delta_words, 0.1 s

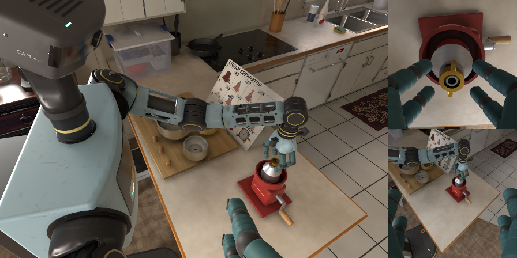R 98 203 72, 23 53 82, 97 -4 -25, 112, tips 19 -66 131, 19 66 131, -19 66 131, -19 -66 131. L 287 645 516, 0 100 0, 35 0 -94, 44, tips 19 30 131, 19 -30 131, -19 -30 131, -19 30 131. Base. Camera 864, 0 69 72, 100 0 0

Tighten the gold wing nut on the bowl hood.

R right 0 L down 1 cw 10 close 23t500488500i500512500m500512500r500488500 B500500500
